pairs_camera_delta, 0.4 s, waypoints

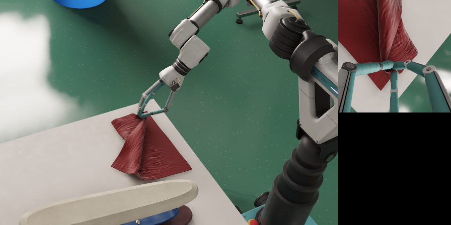R -98 4 1873, -64 72 28, -71 -69 14, 0, tips 0 -8 197, 0 -1 199, -10 5 198. Base. Camera 1336, 12 -72 -69

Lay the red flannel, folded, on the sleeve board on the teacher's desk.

position x=+3 y=+1 z=+3 rotation rx=-0.7 ry=-0.8 rz=+0.5 grip=+12 thumb thumb_x=+0 thumb_y=+11 thumb_z=-4 index index_x=-19 index_y=-10 index_z=-10 middle middle_x=+17 middle_y=-9 middle_z=-7 | base forward=+0 left=+0 turn_left=+0.0
